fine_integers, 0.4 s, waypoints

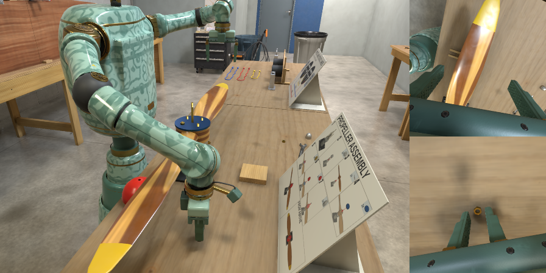R 492 -511 892, 0 1 -100, 19 -98 -1, 26. L 390 259 1169, 0 0 -100, 99 13 0, 110. Base. Camera 637 -1046 1433, -22 87 -44, 97 24 0
49234,-51142,89212,-31214,-2931,48,2618,38981,25895,116868,-20763,-23551,8,11000,0,0,0

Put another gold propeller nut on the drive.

49237,-51120,87454,-31289,-3027,79,2618,38968,25910,116868,-20801,-23638,78,11000,-58,-4,-1
